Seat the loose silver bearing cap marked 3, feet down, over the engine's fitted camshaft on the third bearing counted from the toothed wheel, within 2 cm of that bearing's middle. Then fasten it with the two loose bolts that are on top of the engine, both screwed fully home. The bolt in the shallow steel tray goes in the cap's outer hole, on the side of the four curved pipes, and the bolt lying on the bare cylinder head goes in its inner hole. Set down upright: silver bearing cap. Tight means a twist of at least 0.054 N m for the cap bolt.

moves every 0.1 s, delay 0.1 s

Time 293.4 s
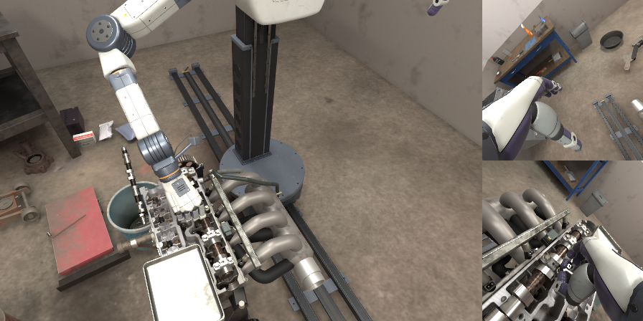C547 R468682368500600501557500418000t517535606i519555608m506543570r490540563l479539556e417595450 L594553376500600500457500590096t515512623i521394624m504394625r487393622l472396602e625554450

R500501501500531500500t501506498i501493497m500500497l500501498e517544537
R500501501500539500500t502506497i502493496m500500497r500501497l500501498
R500501501500546500500
R500501502499551501500t502508496i502492495m500500497r500501497l500501498
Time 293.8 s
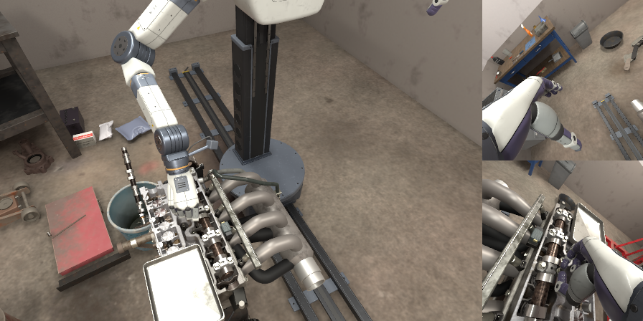C547 R467682369501600501508501400000t517535606i520555608m506543567r490541559l479540554e428616465 L594553376500600500457500590096t515512623i521394624m504394625r487393622l472396602e625554450

R501501502499549501500
R502501501499532501500
Rm500501498r500501498l500501499
hold
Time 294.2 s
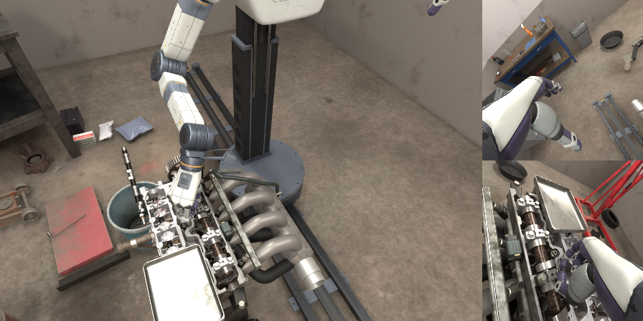C547 R467682369500600500463500407000t517535606i520555608m506544564r490542557l478541552e445629470 L594553376500600500457500590096t515512623i521394624m504394625r487393622l472396602e625554450

hold
R501500500500500500500t501505498i500494497
R501501499500496500500t500501499i500498499
R501501499500478500500t500498500i500501500m500500501r500500501e470481495
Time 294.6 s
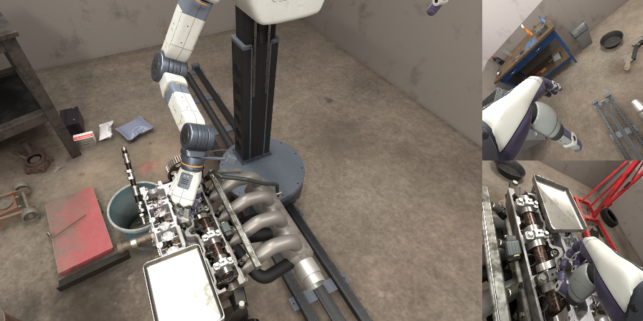C547 R467682369500600500464500407000t517535606i520555608m506545563r490542556l478542551e444628469 L594553376500600500457500590096t515512623i521394624m504394625r487393622l472396602e625554450

R501501499500459500500t500496501i500504500
R500501499500451500500t500496501
R501500498500452499500t501500500
R501499499500459499500t500501500
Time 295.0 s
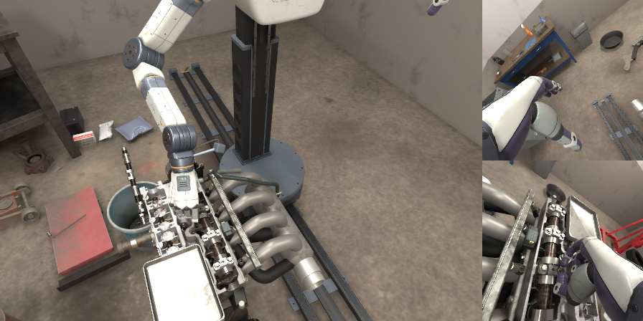C547 R468683369499600501526501404005t517532606i520559608m506545564r490542557l478542552e424610461 L594553376500600500457500590096t515512623i521394624m504394625r487393622l472396602e625554450

R500498498499466499500i499502500m500499503r500500502l501498502
R500498499500470499500m500499505r500500503l501498503
R498499498500472499500r500500502
R498499498500472499500r500500502
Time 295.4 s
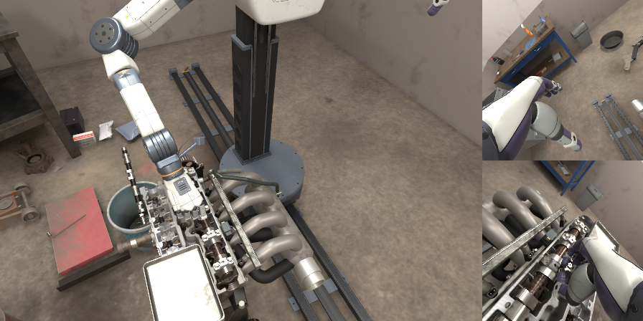C547 R468683369499600501566501425004t517533606i519561608m506543568r490542560l479540554e417593447 L594553376500600500457500590096t515512623i521394624m504394625r487393622l472396602e625554450

R500499499499471500500m500500503r500500502l500500503
R502499499500469499500i499500499m500500504
R501499500500472499500m500500504r500500502l500500503
R501500500500483499500r500500502
